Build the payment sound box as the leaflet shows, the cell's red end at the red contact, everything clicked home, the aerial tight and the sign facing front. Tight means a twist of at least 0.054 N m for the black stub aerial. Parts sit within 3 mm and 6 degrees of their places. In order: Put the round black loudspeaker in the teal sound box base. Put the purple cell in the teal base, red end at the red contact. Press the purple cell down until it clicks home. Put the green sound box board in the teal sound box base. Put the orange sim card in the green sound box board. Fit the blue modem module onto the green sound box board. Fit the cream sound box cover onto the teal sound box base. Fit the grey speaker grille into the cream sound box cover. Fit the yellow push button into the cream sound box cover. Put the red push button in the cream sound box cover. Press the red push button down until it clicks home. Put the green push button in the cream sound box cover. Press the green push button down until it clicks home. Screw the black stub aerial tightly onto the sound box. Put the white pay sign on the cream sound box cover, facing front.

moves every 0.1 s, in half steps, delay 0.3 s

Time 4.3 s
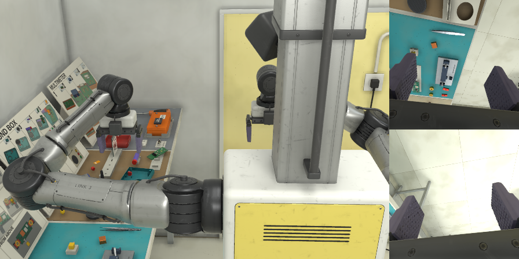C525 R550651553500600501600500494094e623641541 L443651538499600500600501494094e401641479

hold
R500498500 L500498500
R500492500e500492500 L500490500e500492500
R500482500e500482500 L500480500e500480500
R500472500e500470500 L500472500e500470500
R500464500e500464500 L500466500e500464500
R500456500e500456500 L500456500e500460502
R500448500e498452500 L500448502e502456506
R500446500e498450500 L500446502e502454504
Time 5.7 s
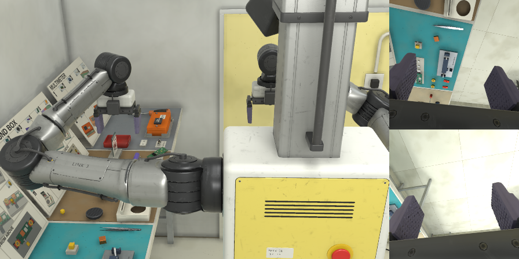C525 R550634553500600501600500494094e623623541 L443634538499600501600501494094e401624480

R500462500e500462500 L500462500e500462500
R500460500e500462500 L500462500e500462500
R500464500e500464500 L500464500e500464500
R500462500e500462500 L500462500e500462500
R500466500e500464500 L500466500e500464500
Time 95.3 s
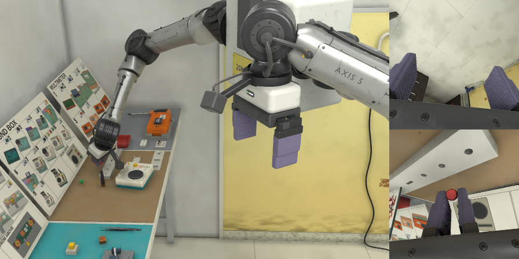C525 R408703617471590532453515413013e452603651 L526583405500600499454501589094e598573398

R534504491473464466500
R532512491474466470500
R524522496480474478500
R514528496488484488500
R506522496
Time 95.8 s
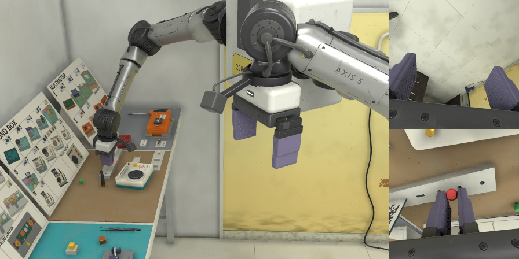C525 R418705615496600505486505401013e455598655 L526583405500600499454501589094e598573398

R502512498
hold
hold
hold
R502502500
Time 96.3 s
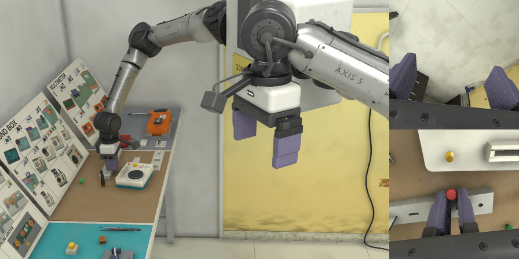C525 R419709614501600500493500400013e454601654 L526583405500600499454501589094e598573398

hold
R500502500
hold
R498500500
R496500500
R494500500
R494500500
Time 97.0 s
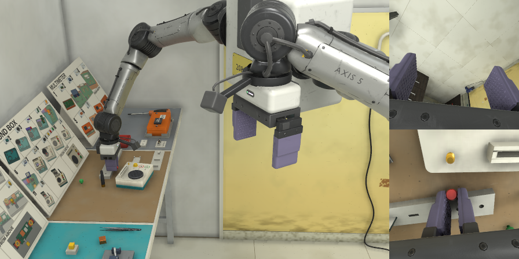C525 R419709614501600500493500400013e454601654 L526583405500600499454501589094e598573398

R496500500
R494500502
R492498502500500500500
R492498500
hold
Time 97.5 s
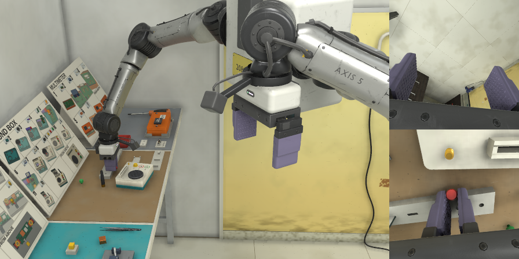C525 R419709614501600500493500400013e454601654 L526583405500600499454501589094e598573398

hold
R496500500
hold
hold
hold
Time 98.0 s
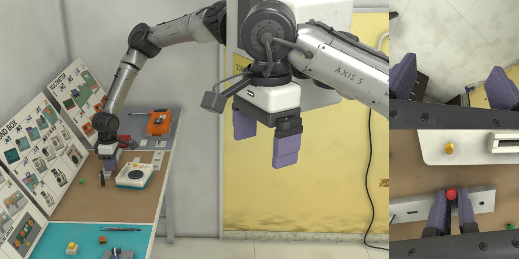C525 R418709614502600500493500400014e454601653 L526583405500600499454501589094e598573398

R496500500
R494498500
R492498500
R492498500
hold
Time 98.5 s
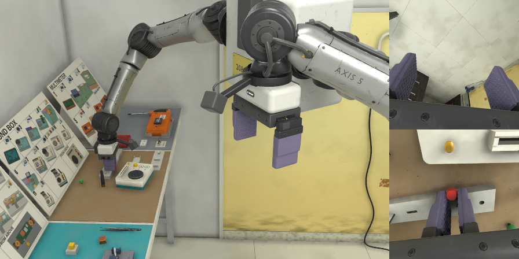C525 R418709614501600500493500400014e454601653 L526583405500600499454501589094e598573398

hold
hold
R500498500500500500497
R504492500
R506472500500506500500
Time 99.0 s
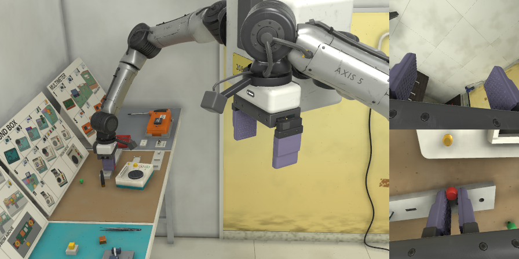C525 R417709615501600500493500400013e454601653 L526583405500600499454501589094e598573398

R510456500500516500497
R516454500500538500497e510468524
R528466498500558500497
R534480493500570498497
R536490493500572498500
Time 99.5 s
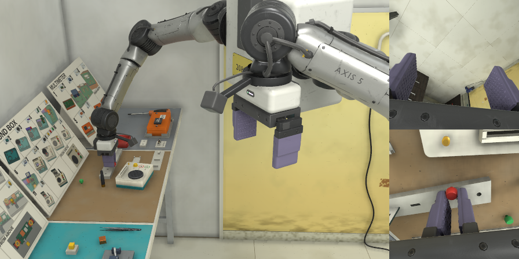C525 R419701614501600500480500402013e455596657 L526583405500600499454501589094e598573398

R532494493500572498500
R532496495502572498497
R532496495502572500500
R534498495500572500500
R534498495500572500500
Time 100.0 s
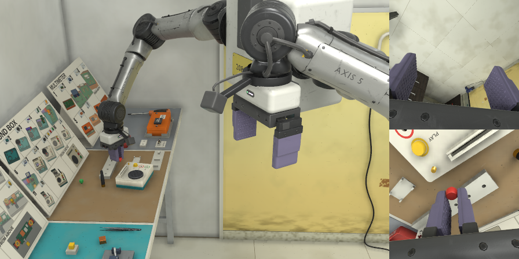C525 R426698613502600499431501428013e459594661 L526583405500600499454501589094e598573398

R534496495500572498500
R532496495502572498500
R532496495502572500500
R532496493502572500500
R532494495502572500500e504494506
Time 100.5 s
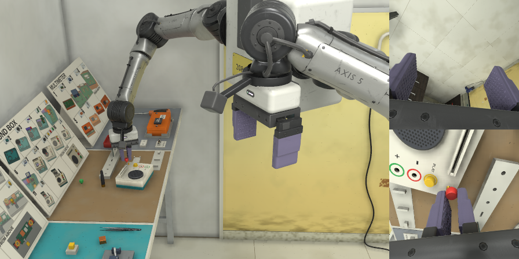C525 R435697612502600499401501483013e461594663 L526583405500600499454501589094e598573398

R532494495500572500500
R532496493500572500500
R534496495502572498500
R532496493502572498500
R530500495502570500500
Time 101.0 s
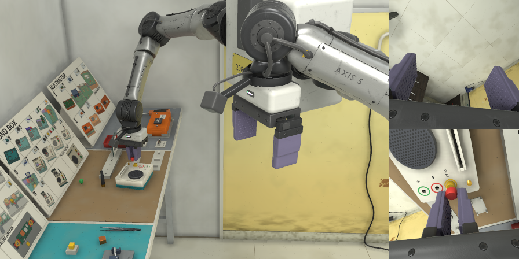C525 R443696611501600499411501546013e463593665 L526583405500600499454501589094e598573398

R528510498502566500500
R520522498502546500500
R512528498500524500500
R504522500500510500500
R502512500
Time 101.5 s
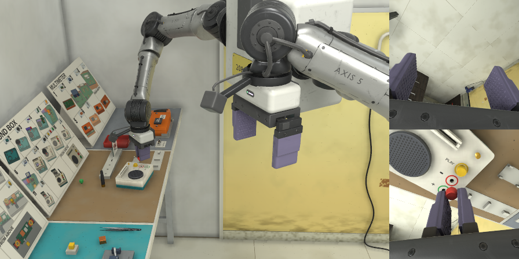C525 R451697610502600500453500588013e464595666 L526583405500600499454501589094e598573398

R500504500
hold
hold
R498502502498500502500
R496506502498500504500
